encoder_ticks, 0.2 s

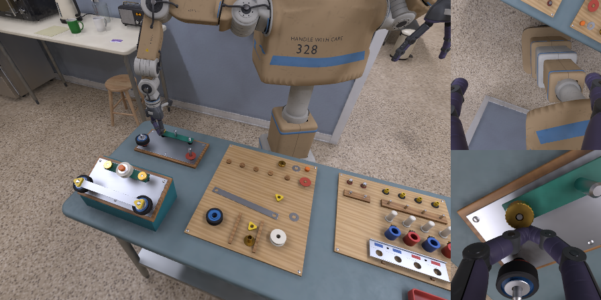R joints 48 107 -111 95 -26 5 46, 65 -648 934, 3 -3 -100, 83 56 1, 0, tips 0 -2 144, 0 5 146. L joints 149 27 -103 114 -84 53 -96, 283 200 1341, 0 0 -100, 0 -100 0, 126, tips 0 75 146, 0 -74 147. Torso joints 666. Base. Camera 915 -449 1653, -70 8 -71, 11 99 0
2594,3262,788,3130,1755,2109,2569,0,0,-2,144,0,5,146,3741,2358,878,3342,1095,2655,950,126,0,75,146,0,-74,147,666,0,0,2048

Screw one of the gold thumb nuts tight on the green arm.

2593,3261,791,3129,1750,2110,2568,0,0,-7,142,0,0,140,3741,2359,878,3343,1095,2655,951,126,0,75,146,0,-74,147,666,0,0,2048
